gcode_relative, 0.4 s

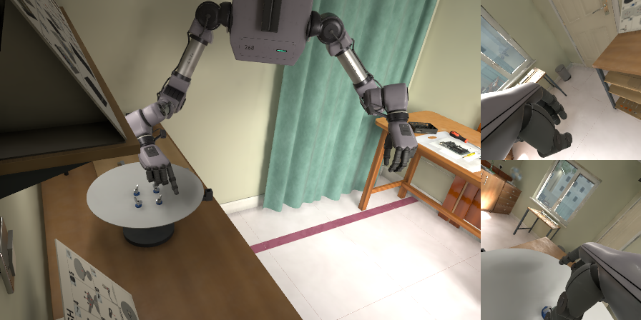R 551 -284 196, 23 19 -96, 73 62 30, 71, tips 15 -13 123, 26 103 125, 5 44 74, -11 40 66, -27 38 59. L 462 419 307, 0 0 -100, -98 -20 0, 23, tips 15 -28 124, 22 -66 125, 5 -65 125, -11 -40 66, -27 -38 60. Base. Camera 1473 -63 857, -87 1 -50, -5 99 9

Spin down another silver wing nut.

T1 G91 G1 X2.6 Y-54.5 Z-0.1 A0.0 B0.0 C0.0 S71.5
